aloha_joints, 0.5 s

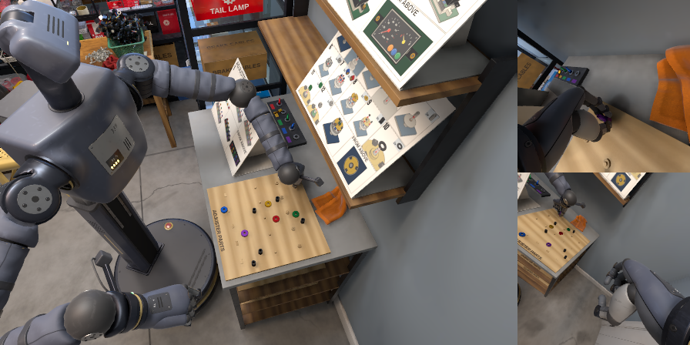R joints 36 78 -19 123 92 -73 -1, 441 -300 352, 0 0 -100, 76 64 0, 11, tips 17 28 107, 17 66 108, 6 43 74, -10 40 66, -21 39 60. L joints 68 30 -101 68 53 -89 138, 576 308 37, 0 0 -100, -1 -100 0, 4, tips 15 -36 123, 24 -54 125, 6 -56 125, -10 -41 58, -21 -40 53. Torso joints 790. Base. Camera 662 -400 1082, -19 55 -81, 95 31 -1
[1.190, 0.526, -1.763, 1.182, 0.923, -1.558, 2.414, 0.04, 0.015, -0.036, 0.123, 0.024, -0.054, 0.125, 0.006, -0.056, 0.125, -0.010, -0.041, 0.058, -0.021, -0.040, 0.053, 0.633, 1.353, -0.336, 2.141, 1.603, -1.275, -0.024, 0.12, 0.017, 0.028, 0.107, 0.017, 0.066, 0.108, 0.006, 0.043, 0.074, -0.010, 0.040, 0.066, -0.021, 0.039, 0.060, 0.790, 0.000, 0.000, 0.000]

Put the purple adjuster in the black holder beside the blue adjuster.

[1.287, 0.738, -1.758, 1.384, 0.961, -1.616, 2.381, 0.00, 0.016, -0.044, 0.121, 0.022, -0.048, 0.123, 0.006, -0.051, 0.123, -0.010, -0.041, 0.056, -0.021, -0.041, 0.052, 0.639, 1.350, -0.336, 2.141, 1.603, -1.282, -0.021, 0.12, 0.017, 0.028, 0.107, 0.017, 0.066, 0.108, 0.006, 0.043, 0.073, -0.010, 0.040, 0.066, -0.021, 0.039, 0.059, 0.789, 0.000, 0.000, 0.000]
